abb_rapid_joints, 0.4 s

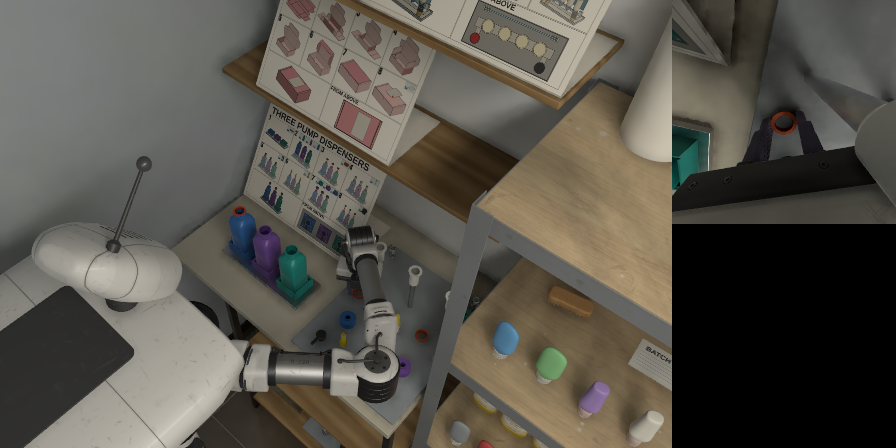R joints 58 89 -96 109 -93 85 -159, 713 -33 23, 1 -1 -100, 50 -87 1, 33. Torso joints 591. Base. Camera 5 -603 1423, 46 43 -78, 67 -74 -1
MoveAbsJ [58.4,88.9,-96.0,109.1,-93.5,84.7,-159.0], vmax, fine, tool0;
g_MoveTo 33.3;
Set_torso [591.4];
Set_base [0.0,0.0,0.0];

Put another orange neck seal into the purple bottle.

MoveAbsJ [58.4,89.2,-95.7,109.3,-93.1,85.0,-159.0], vmax, fine, tool0;
g_MoveTo 23.0;
